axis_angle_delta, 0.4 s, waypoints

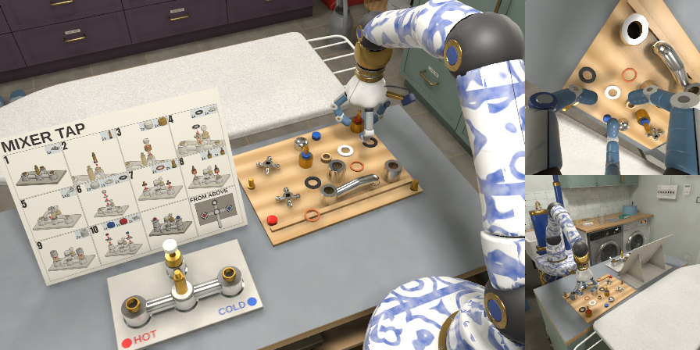R 598 -56 94, 0 0 -100, -21 98 0, 47, tips 0 -31 132, 27 16 132, -27 16 132. Base. Camera -121 432 853, 64 -22 -73, -35 -94 -3

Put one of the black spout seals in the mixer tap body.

position: 2.4 -5.0 -1.9; rotation: -0.26 -0.17 0.95 1.6; gripper: 4.7; thumb: 0.0 0.0 0.0; index: 0.0 0.0 0.0; middle: 0.0 0.0 0.0
